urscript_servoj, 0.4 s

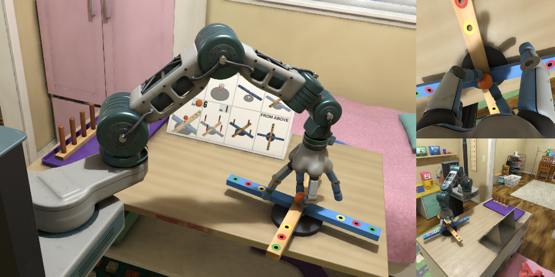R joints 27 37 41 83 0 56 94, 411 -486 82, 0 -1 -100, -93 -37 0, 26, tips 0 -22 157, 98 0 156, 0 23 157, -97 0 156. Torso joints 585. Base. Camera -529 -486 773, 82 24 -51, 32 -94 7
servoj([0.4668, 0.6469, 0.7153, 1.4499, 0.0000, 0.9693, 1.6435])
rq_move(214)
set_thumb([0.000, -0.022, 0.157])
set_index([0.098, 0.000, 0.156])
set_middle([0.000, 0.023, 0.157])
set_ring([-0.097, 0.000, 0.156])
set_torso([0.585])
set_base([0.000, 0.000, 0.0000])

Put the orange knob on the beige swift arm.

servoj([0.4073, 0.7266, 0.7335, 1.4258, -0.0041, 0.9823, 2.3093])
rq_move(237)
set_thumb([0.000, -0.011, 0.152])
set_middle([0.000, 0.006, 0.149])
set_base([0.000, 0.000, 0.0003])
